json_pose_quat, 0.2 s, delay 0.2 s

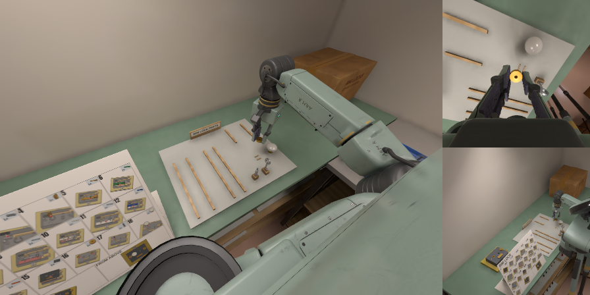R 529 -388 108, -1 0 -100, -94 -34 1, 23. Base. Head -30 48. Camera 224 -40 534, 58 -34 -74, -50 -87 0
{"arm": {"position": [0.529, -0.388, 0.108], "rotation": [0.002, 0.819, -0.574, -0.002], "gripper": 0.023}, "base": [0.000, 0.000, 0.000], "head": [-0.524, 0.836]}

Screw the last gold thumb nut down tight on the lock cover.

{"arm": {"position": [0.591, -0.325, 0.121], "rotation": [0.003, 0.882, -0.472, 0.000], "gripper": 0.014}}
